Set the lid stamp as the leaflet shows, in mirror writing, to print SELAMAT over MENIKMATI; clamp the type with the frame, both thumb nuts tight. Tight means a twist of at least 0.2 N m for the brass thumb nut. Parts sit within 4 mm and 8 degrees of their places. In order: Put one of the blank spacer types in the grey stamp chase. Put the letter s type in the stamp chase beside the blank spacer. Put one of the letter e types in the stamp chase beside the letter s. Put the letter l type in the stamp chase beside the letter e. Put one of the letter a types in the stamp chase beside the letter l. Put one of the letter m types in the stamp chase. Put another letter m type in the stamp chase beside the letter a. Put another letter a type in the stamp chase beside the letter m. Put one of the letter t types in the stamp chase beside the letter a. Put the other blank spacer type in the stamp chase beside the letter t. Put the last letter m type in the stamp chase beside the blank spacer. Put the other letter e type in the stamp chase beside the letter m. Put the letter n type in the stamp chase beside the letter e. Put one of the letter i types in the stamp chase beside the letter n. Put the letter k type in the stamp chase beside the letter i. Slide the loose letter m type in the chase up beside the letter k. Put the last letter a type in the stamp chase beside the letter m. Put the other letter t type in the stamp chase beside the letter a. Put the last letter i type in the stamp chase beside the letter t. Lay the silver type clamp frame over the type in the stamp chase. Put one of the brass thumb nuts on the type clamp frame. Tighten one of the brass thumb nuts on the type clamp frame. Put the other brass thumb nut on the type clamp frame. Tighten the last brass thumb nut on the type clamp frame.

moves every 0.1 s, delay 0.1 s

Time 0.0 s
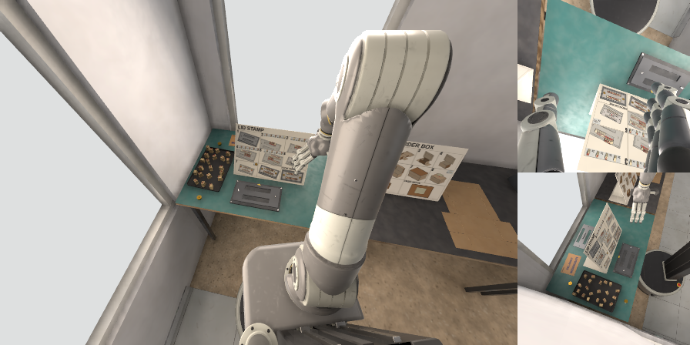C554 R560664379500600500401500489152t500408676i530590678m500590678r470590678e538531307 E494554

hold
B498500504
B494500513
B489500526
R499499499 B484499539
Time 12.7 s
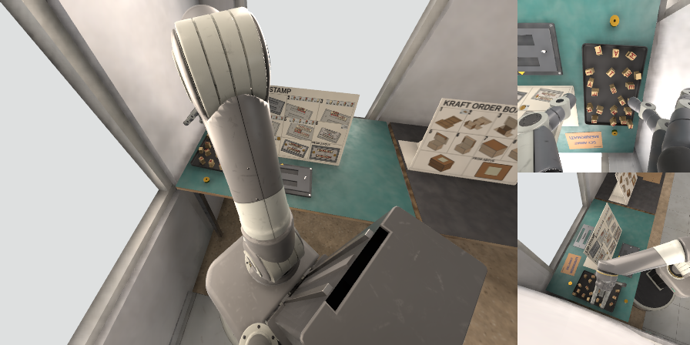C554 R457625398500600500403500524091t500440676i530624658m500554678r470624658e487528308 E458554

R500500500t500501500i500501499m500499500r500501499
Rt500502500m500503500
hold
hold
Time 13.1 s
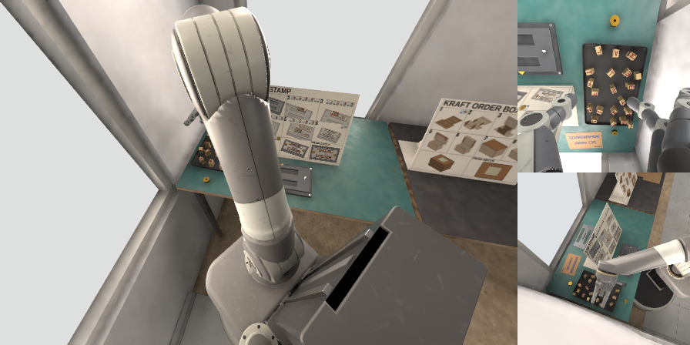C554 R457625398500600500403500524089t500441676i530623658m500554678r470623658e487528308 E458554

R501500497499505501500t500503500m500495500
R502500493497511502500t500511500m500488500
R502500488495521504500t500511500m500488500
R498502486493531507500t500511500m500488500
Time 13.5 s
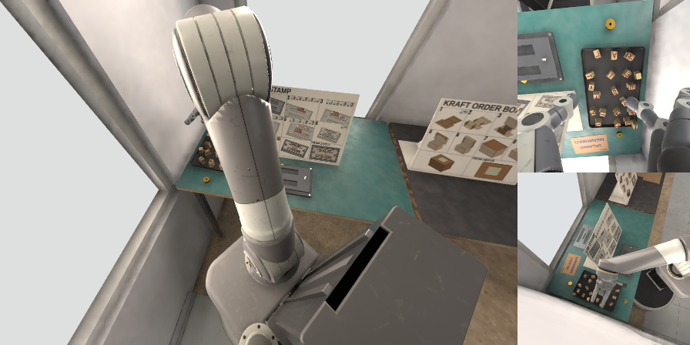C554 R458626395496600496409498541073t500449676i530623658m500546678r470623658e488527307 E458554

R490509489493540511500t500511500m500488500
R480519494493547514500t500512500m500488500
R466529502496549516500t500512500m500488500
R457535511499548516500t500512500m500489500
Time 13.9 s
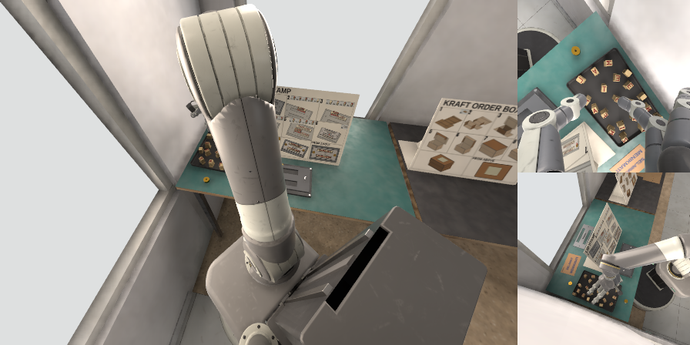C554 R448633392474596497456491589048t500461676i530623658m500532678r470623658e488527307 E458554

R455538515501541513500t500512500m500495500
R461537516502531510500t500506500m500496500
R472529512503520507500t500506500
R484520507503511504500t500503499i500501499m500494499r500501499
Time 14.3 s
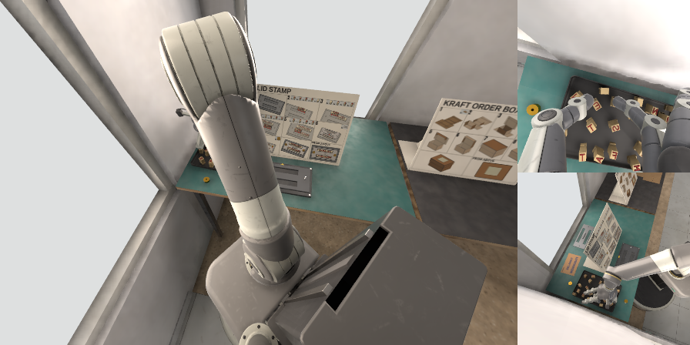C554 R432649399462592513506488599031t500471676i530623658m500525678r470623658e482530311 E458554

R492510503t500501500m500499500
R497503501501501501500t500501500i500502498r500502498
hold
hold
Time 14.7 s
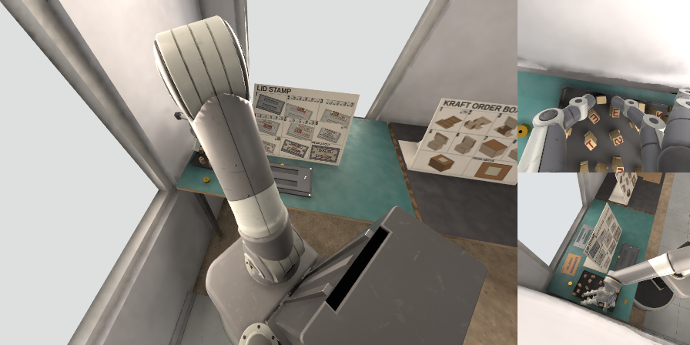C554 R429651400461591516510487599028t500473676i530623659m500524678r470623659e480531312 E458554

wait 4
R499500500
hold
hold
hold
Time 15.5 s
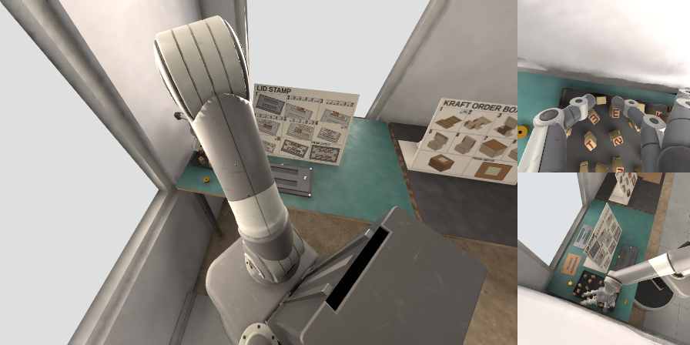C554 R429651400461591517510486599028t500473676i530623659m500524678r470623659e480531312 E458554

R501506500501499500500
R502513500
R502518500500499501500
R501519500e493506509
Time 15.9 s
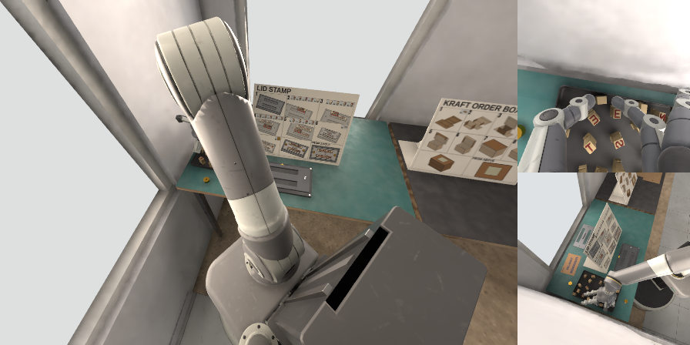C554 R429656400461590516509486599028t500473676i530623659m500524678r470623659e479532314 E458554

R501516500e493505507
R500511500
R500506500
hold
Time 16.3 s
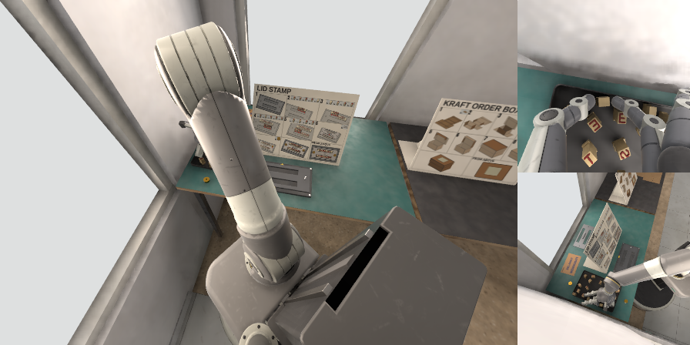C554 R430661400460590516509486599027t500473676i530623659m500524678r470623659e477534317 E458554

hold
R500501500
Rt500504500i500502498m500496500r500502498
Rt500505500m500495500
R500502500t500505500m500495500
Rt500505500m500495500
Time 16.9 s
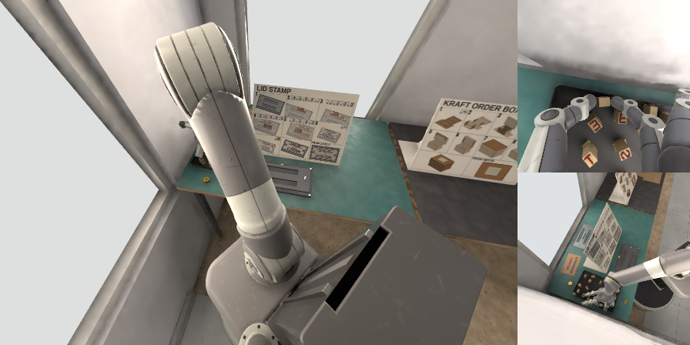C554 R430661400460590516509486599021t500477676i530622659m500521678r470622659e477534317 E458554

R500500500t500505500m500495500
Rt500501500m500498499
R500498501t500504498i500501499m500492497r500501499
R500491500t500507497i500496503m500488495r500496503
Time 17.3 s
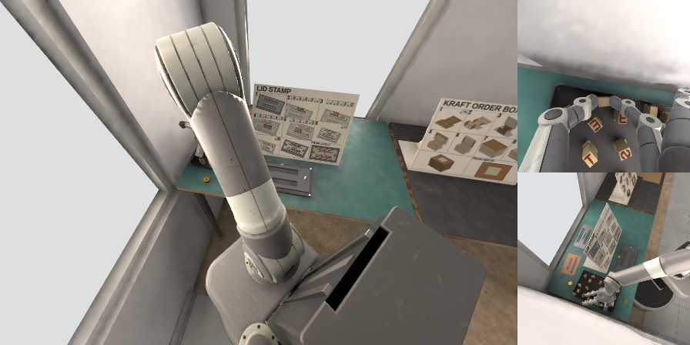C554 R430661400460590516509486599017t500479676i530622660m500519678r470622660e477534317 E458554

R500483500t500505498i500492506m500492497r500492506
R501475499t500503499i500493505m500495498r500493505
R503473498
R510480492
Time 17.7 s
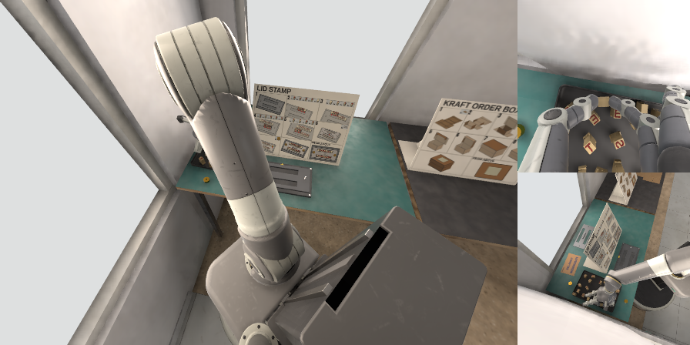C554 R431650399460590517509485599016t500479676i530608670m500518678r470608670e481530312 E458554

R518490485500501500500i500504497r500504497
R530496477499502500500
R542498471
R551499469499502500500t500504499m500494498
